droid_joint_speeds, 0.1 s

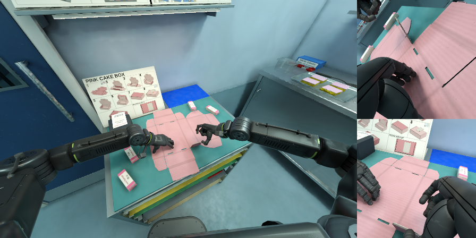R joints 58 66 -79 121 63 -34 55, 455 -137 968, -13 51 -85, 97 25 0, 28, tips 13 11 91, 13 68 92, 5 36 63, -8 34 56, -18 33 50. L joints 61 41 -87 104 70 -42 -15, 459 45 884, 8 0 -100, -24 97 -2, 81, tips 12 12 103, 18 -89 104, 3 -90 104, -11 -90 102, -24 -88 86. Torso joints 779. Base. Head -5 46. Camera 129 -7 1451, 69 -6 -72, -9 -100 0

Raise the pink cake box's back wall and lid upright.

[0.00, 0.00, 0.00, -0.01, 0.01, 0.00, -0.01, 0.55, 0.010, -0.050, 0.070, 0.010, 0.070, 0.070, -0.010, 0.010, 0.140, 0.000, -0.020, 0.099, 0.007, -0.020, 0.056, 0.00, 0.00, 0.00, 0.00, 0.00, 0.00, 0.00, 0.00, 0.000, 0.000, 0.000, 0.004, 0.010, 0.006, 0.000, 0.000, 0.000, 0.000, 0.000, 0.000, 0.000, 0.000, 0.000, -0.001, 0.000, 0.000, 0.00, 0.00, 0.00]
